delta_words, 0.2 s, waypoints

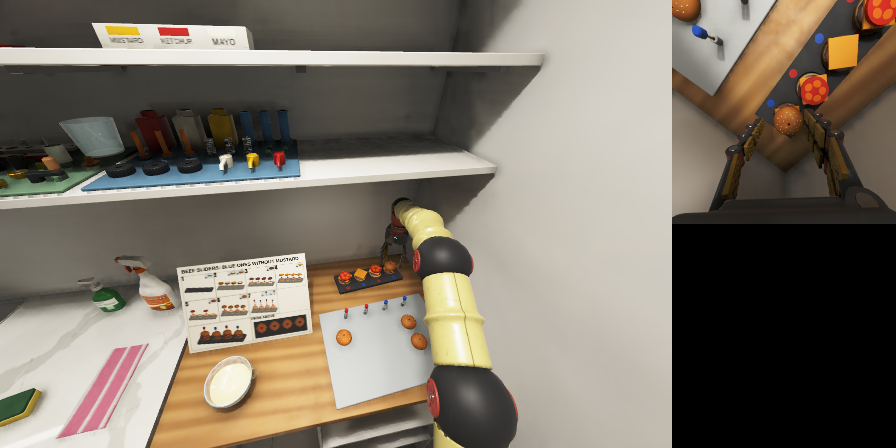R 256 717 737, 0 100 0, -83 0 56, 66. Base. Camera 807, 0 57 82, 100 0 0

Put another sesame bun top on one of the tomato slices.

R right 4 up 11 near 42 tipaway 0 B500499500
